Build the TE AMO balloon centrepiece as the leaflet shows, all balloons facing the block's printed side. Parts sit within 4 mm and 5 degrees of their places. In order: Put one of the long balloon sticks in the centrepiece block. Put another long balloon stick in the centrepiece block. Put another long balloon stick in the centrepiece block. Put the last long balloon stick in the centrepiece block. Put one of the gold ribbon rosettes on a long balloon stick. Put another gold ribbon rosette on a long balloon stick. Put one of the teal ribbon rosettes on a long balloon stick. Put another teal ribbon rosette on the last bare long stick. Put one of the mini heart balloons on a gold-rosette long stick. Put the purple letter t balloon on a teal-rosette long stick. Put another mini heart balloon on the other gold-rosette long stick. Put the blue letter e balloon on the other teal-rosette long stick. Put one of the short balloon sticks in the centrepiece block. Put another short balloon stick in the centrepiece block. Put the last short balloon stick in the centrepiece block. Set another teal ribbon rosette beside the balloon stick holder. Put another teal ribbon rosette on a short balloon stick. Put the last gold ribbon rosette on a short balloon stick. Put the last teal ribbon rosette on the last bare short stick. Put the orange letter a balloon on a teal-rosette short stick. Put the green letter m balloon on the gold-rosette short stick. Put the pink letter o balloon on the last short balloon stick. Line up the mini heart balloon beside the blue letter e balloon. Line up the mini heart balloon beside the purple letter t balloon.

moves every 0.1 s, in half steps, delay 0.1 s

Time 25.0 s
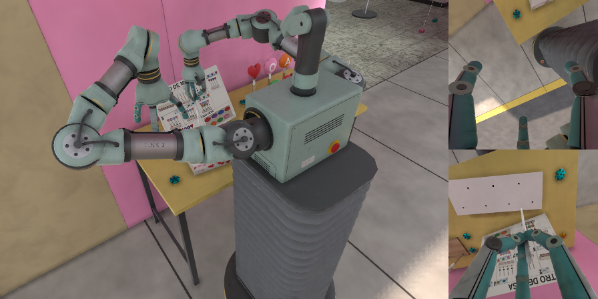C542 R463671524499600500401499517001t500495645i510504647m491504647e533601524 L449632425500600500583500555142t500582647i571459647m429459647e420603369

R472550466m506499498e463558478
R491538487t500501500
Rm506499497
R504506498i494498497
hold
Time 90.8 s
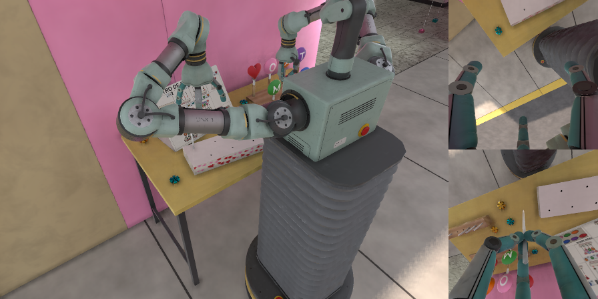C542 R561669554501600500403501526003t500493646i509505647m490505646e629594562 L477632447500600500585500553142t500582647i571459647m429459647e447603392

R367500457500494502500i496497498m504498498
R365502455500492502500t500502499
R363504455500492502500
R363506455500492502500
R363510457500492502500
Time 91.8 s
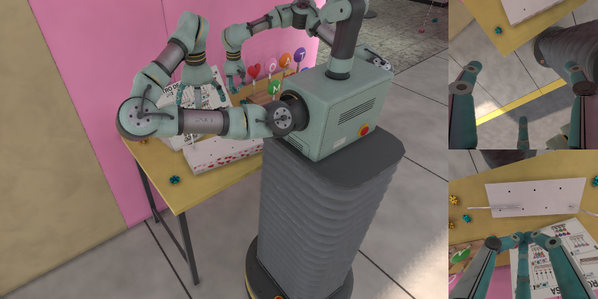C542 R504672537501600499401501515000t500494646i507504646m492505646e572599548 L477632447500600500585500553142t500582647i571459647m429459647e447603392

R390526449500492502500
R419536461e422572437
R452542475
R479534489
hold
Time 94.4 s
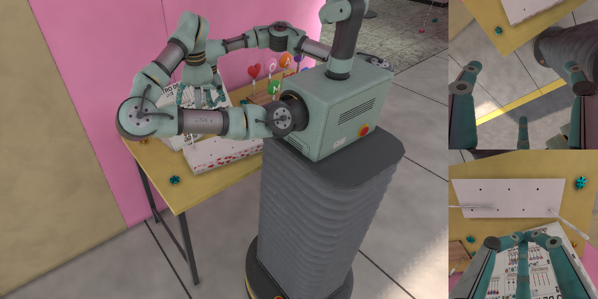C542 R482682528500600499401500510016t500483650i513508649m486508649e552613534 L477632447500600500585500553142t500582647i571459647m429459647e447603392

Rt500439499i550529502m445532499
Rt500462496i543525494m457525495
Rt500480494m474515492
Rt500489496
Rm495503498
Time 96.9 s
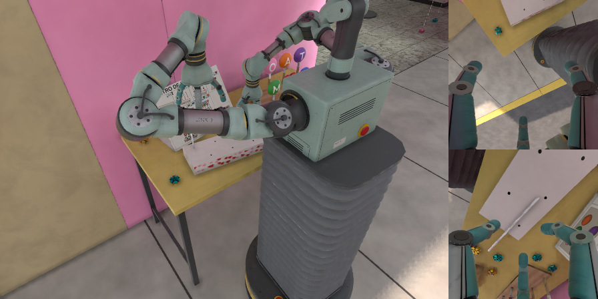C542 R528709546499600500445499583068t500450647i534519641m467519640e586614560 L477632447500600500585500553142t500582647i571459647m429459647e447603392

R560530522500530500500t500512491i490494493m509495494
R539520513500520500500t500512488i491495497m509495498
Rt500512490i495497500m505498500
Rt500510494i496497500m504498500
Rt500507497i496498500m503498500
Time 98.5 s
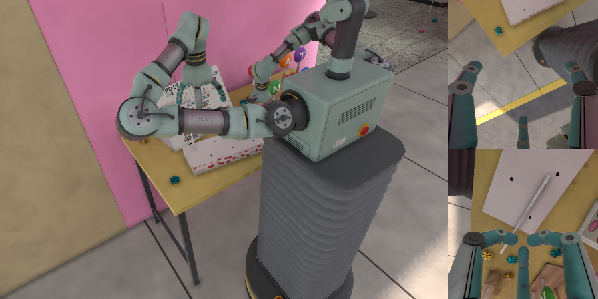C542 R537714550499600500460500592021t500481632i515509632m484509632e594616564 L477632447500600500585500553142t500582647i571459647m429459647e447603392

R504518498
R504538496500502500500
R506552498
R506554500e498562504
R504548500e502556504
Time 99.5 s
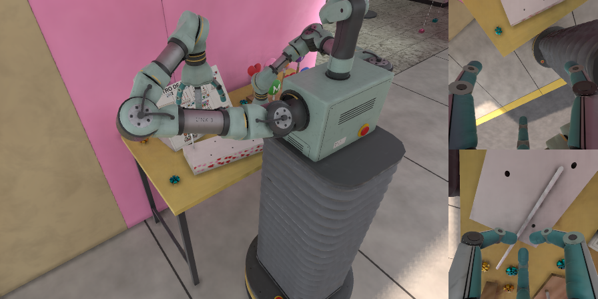C542 R537728550500600500461500592023t500481632i517510633m483510633e594629564 L477632447500600500585500553142t500582647i571459647m429459647e447603392

R502530500
R502528500
R502520498
hold
hold
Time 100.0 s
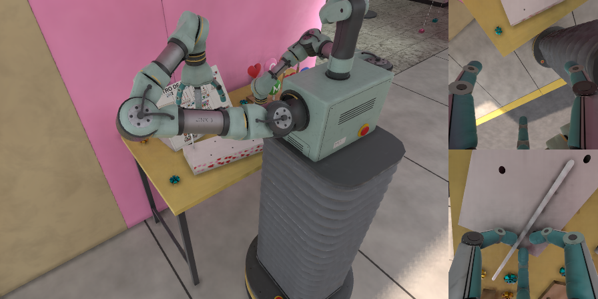C542 R537734550500600500461500592023t500481632i517510633m483510633e593634564 L477632447500600500585500553142t500582647i571459647m429459647e447603392

hold
Rt500504500i496498500m504498500
Rt500505500
Ri496497500m504497500
Rt500504501i496497500m504497500
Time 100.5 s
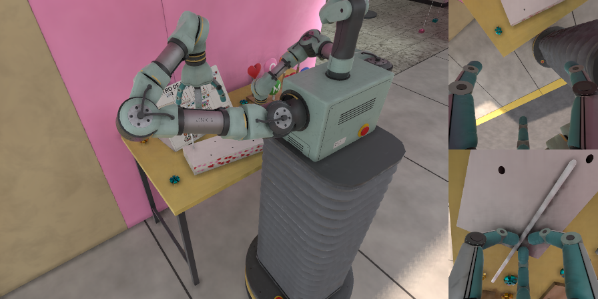C542 R537735550500600500461500592016t500484632i514508633m486508633e592634564 L477632447500600500585500553142t500582647i571459647m429459647e447603392

Rt500503501i496497500m504497500
Rt500504500i495498500m505498500
Rt500500499i495498500m505498500
Ri495497500m505497500
Rt500499500i495496500m505497500
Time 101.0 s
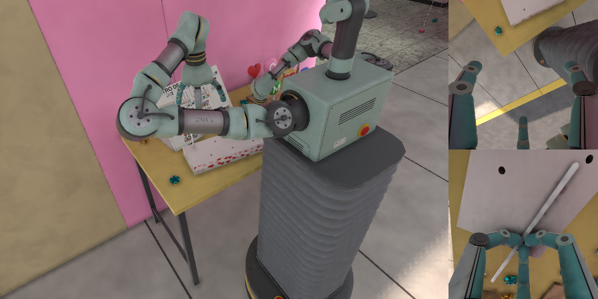C542 R537735550500600500461500592005t500487633i508505633m492505633e592634564 L477632447500600500585500553142t500582647i571459647m429459647e447603392

Ri499499499m501499499
Rt500503499i497498497m503498497
R504492500t500504497i496497495m504497495
R504486500
R502480500t500504498i495497496
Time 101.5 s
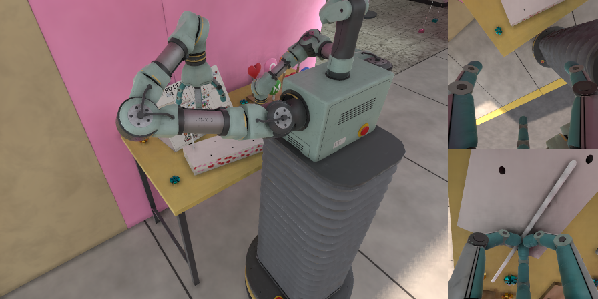C542 R537735550500600500461500592004t500487632i507504633m493504633e592634564 L477632447500600500585500553142t500582647i571459647m429459647e447603392

R502478498
R502476500
R502474500
R502466500
R502456500
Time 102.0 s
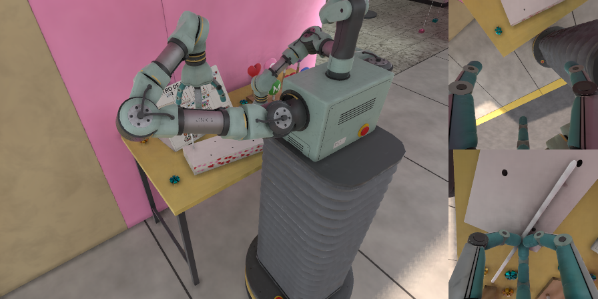C542 R537730550500600500461500592004t500487632i507505633m493505633e593631564 L477632447500600500585500553142t500582647i571459647m429459647e447603392

R502442500
R502432500
R502428500
R502434498
R502452498
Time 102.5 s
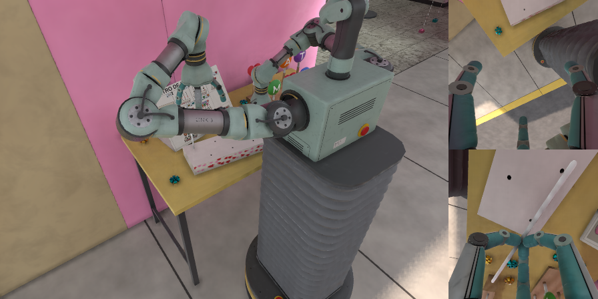C542 R537718550500600500461500592004t500487632i507505633m493505633e595623565 L477632447500600500585500553142t500582647i571459647m429459647e447603392

hold
hold
hold
hold
hold
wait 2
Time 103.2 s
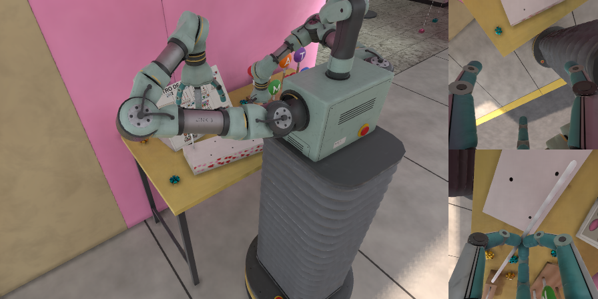C542 R537714550500600500461500592004t500487632i507505633m493505633e595618564 L477632447500600500585500553142t500582647i571459647m429459647e447603392

R496498496504492502500
R490496493508482503500
R481496489512470503500
R475494486516462505500
R471494486518456505500
R471492486520454505500
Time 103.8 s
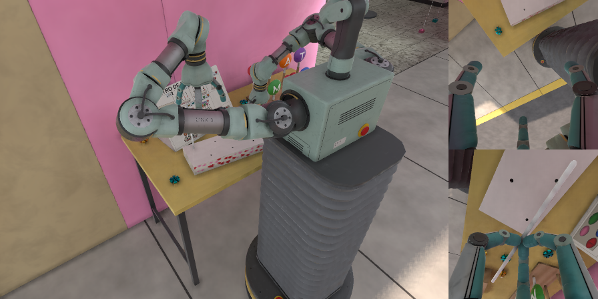C542 R534714549498600505449494586004t500487632i507505633m493505633e593618563 L477632447500600500585500553142t500582647i571459647m429459647e447603392

R471492486520454505500
R473492486520454505500
R473492486520454503500
R473492488520454503500
R471492486522454501500
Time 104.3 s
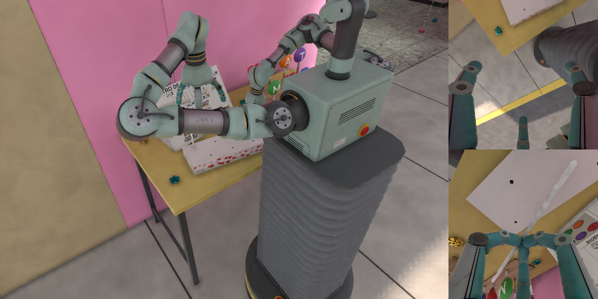C542 R527713547491598518425482564004t500487632i507505633m493505633e587617561 L477632447500600500585500553142t500582647i571459647m429459647e447603392

R471492488522456501500
R473490488522456501500
R473488488522456501500
R475488488522456499500
R475488488524456498500
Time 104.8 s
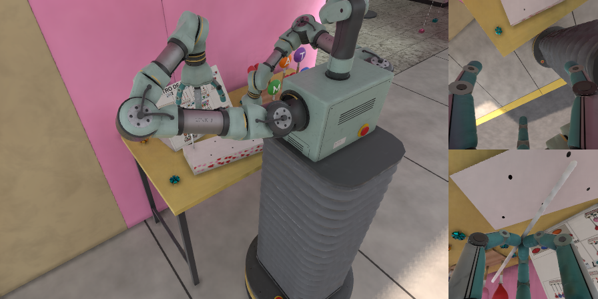C542 R520711544483594529408474530004t500487632i507505633m493505633e580617558 L477632447500600500585500553142t500582647i571459647m429459647e447603392

R475488490524456496500
R475488488526456496500
R477488487526456496500
R477490487526456496500
R479490489526456496500
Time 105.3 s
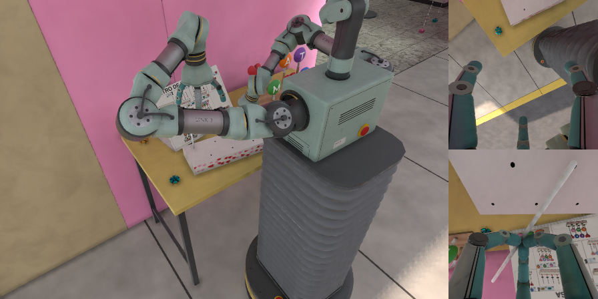C542 R515709543476589538403474499004t500487632i507505633m493505633e575616555 L477632447500600500585500553142t500582647i571459647m429459647e447603392

R479490489526458494500
R479488489528458494500
R479488489528458494500
R481488489528458492500
R481488489528460492500
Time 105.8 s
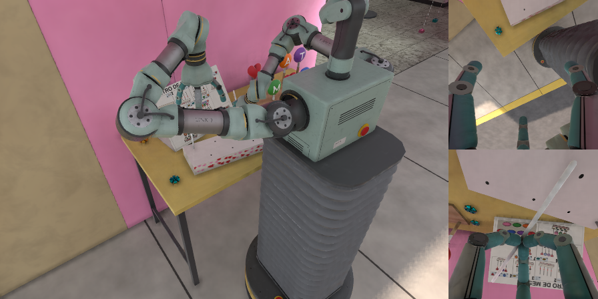C542 R510708541467583545408481466004t500487632i507505633m493505633e570615552 L477632447500600500585500553142t500582647i571459647m429459647e447603392

R481488489528460492500
R481488491530460492500e485508491
R481488491530460492500e492518497
R483488489530460492500e492516497
R483490489532462492500e490516495
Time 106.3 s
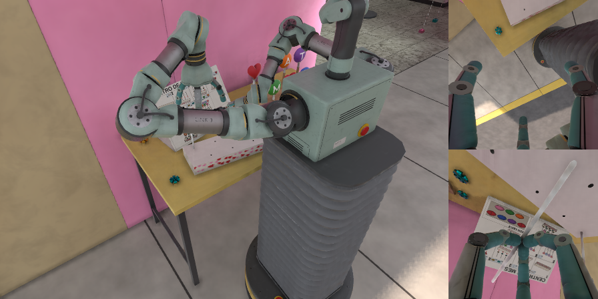C542 R505705539458575550421496439004t500487632i507505633m493505633e567615549 L477632447500600500585500553142t500582647i571459647m429459647e447603392

R483488491532462492500e496524500
R483488491532462492500e498522502
R483488491532462492500e502526506
R485488491534464492500e500524504
R485490491534464492500e496522498
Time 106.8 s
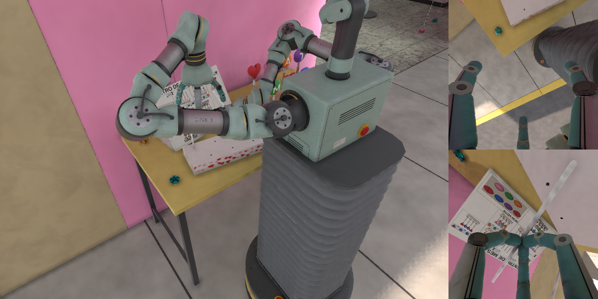C542 R501703538448567553441516421004t500487632i507505633m493505633e566619549 L477632447500600500585500553142t500582647i571459647m429459647e447603392

R485490491536464492500e500528502
R485490491536464492500e500524502
R487490491536466492500e500522502
R488488493534468492500e507524508
R494492494524476494500e506522506
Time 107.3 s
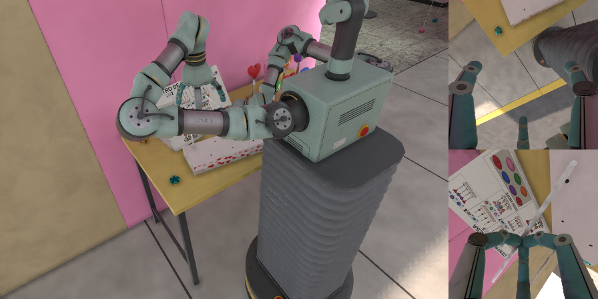C542 R497701536439558554464540416004t500487632i507505633m493505633e566624549 L477632447500600500585500553142t500582647i571459647m429459647e447603392

Re509516507
hold
R502496498502498500500
hold
hold
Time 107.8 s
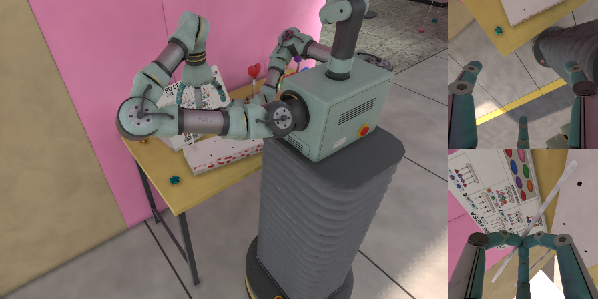C542 R496701536435554553474550417004t500487632i507505633m493505633e567626550 L477632447500600500585500553142t500582647i571459647m429459647e447603392

R498496498512490497500e496504496
R494494496524480494500e500514502
R492492495532472492500e506518504
R492490495536470492500e510526507
R490490493538468492500e508524505
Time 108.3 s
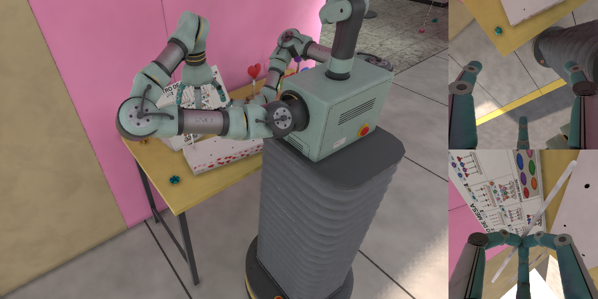C542 R494700535432551552483558421004t500487632i507505633m493505633e567628550 L477632447500600500585500553142t500582647i571459647m429459647e447603392

R490490493540468491500e510524507
R490492493540470491500e506520504
R490490495540470493500e510524505
R490490495540470493500e515524509
R490492495540470493500e517522511
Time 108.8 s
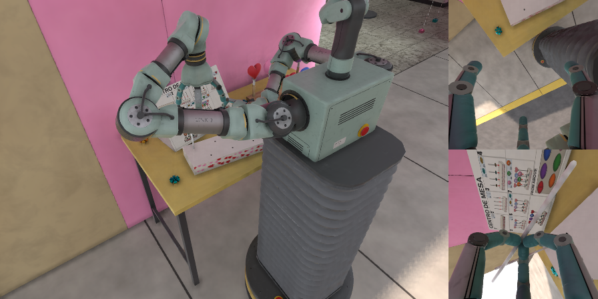C542 R491698534424542549503578438004t500487632i507505633m493505633e569632552 L477632447500600500585500553142t500582647i571459647m429459647e447603392

R490492495542470493500e515520509
R492490495542472493500e517518511
R492492495542472493500e512520505
R491492493542474495500e512516507
R492490495542474495500e514518507
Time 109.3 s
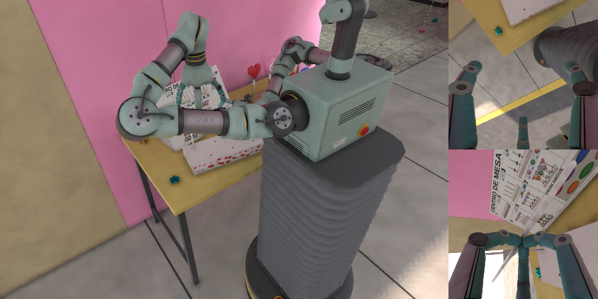C542 R488697533415532542519593468004t500487632i507505633m493505633e573637554 L477632447500600500585500553142t500582647i571459647m429459647e447603392

R494492494542474495500e517516509
R494494494542474495500e521520511
R494494494544474495500e523522511
R494494494544474497500e519516509
R496494496544474497500e514508507
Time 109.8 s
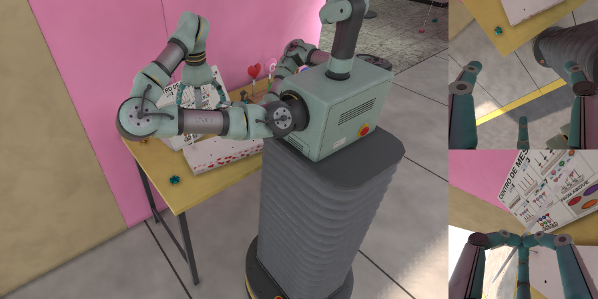C542 R486695532410525536526597497004t500487632i507505633m493505633e576641555 L477632447500600500585500553142t500582647i571459647m429459647e447603392

R496494496544476497500e514510507
R496494496544476497500e519512509
R496494496544476499500e523520509
R496494496544476501500e516512507
R496496496546478501500e512508505
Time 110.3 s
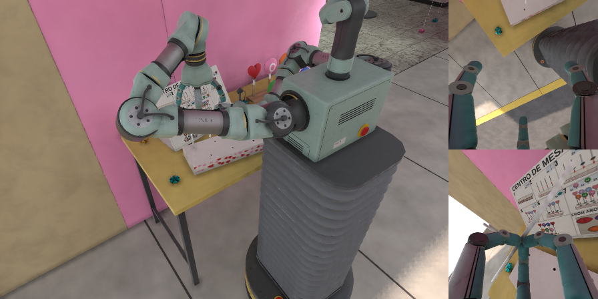C542 R484695531405518526526591531004t500487632i507505633m493505633e580644557 L477632447500600500585500553142t500582647i571459647m429459647e447603392

R496496496546478501500e514512505
R496496498546478501500e516508507
R496496498544478501500e514510505
R498496498544478503500e518510507
R498496498546480503500e520514507
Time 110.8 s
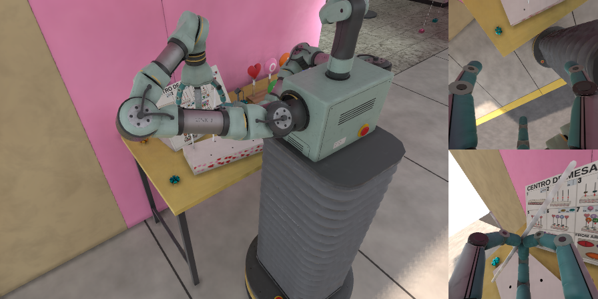C542 R482694530402511515518576562004t500487632i507505633m493505633e583646558 L477632447500600500585500553142t500582647i571459647m429459647e447603392

R500496498546480503500e516512505
R498498498546480505500e512510503
R498498498546480505500e510506503
R498498500547480507500e512508503
R500498500547480507500e512508503
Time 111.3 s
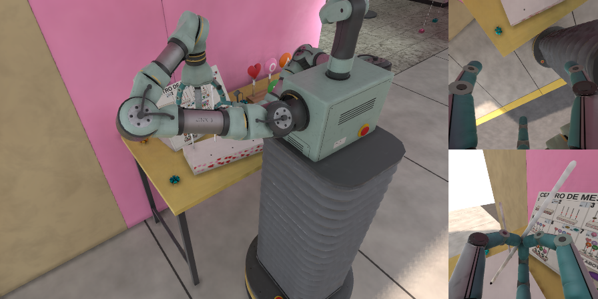C542 R481694529400506504506552585004t500487632i507505633m493505633e586648559 L477632447500600500585500553142t500582647i571459647m429459647e447603392

R500498500545482507500e512510503
R502500500545482507500
R502500500545482509500e506504502
R502500500545482509500e508506501
R502504500541484509500
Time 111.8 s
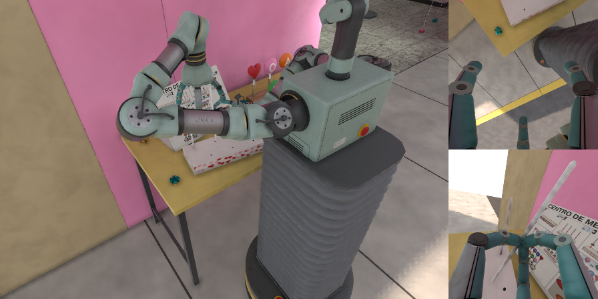C542 R481694529400502492492522597004t500487632i507505633m493505633e588649560 L477632447500600500585500553142t500582647i571459647m429459647e447603392

R504518500533488508500e504522496
R504530498520492505500e505536492
R504528498
R504516500504498502500
hold
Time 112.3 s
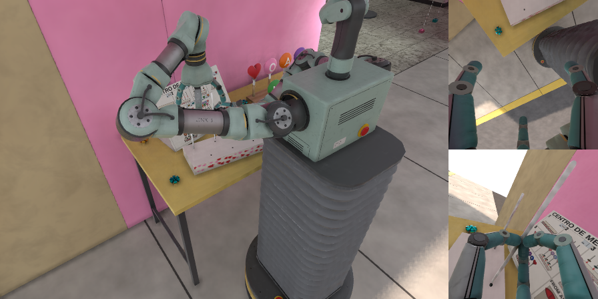C542 R481699529401500484484501599004t500487632i507505633m493505633e590654559 L477632447500600500585500553142t500582647i571459647m429459647e447603392

hold
hold
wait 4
R502506498
R502514496
R502520496
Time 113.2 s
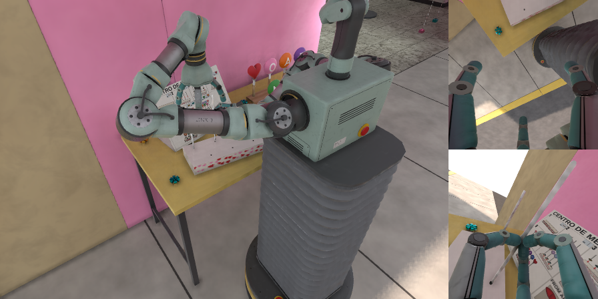C542 R481700529401500484484500599004t500487632i507505633m493505633e590656558 L477632447500600500585500553142t500582647i571459647m429459647e447603392

R504520498
R504520500
R504518500
R502512498
hold
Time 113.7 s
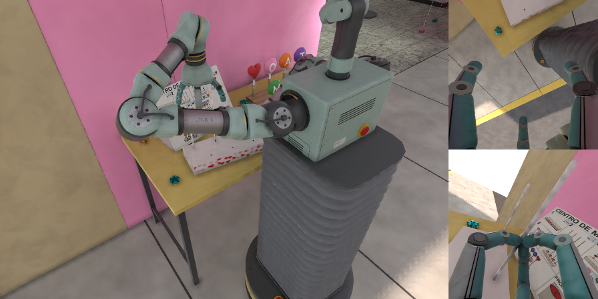C542 R481704529401500484484500599004t500487632i507505633m493505633e590659557 L477632447500600500585500553142t500582647i571459647m429459647e447603392

hold
hold
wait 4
R504514500
R504530502
R504538502498500498500
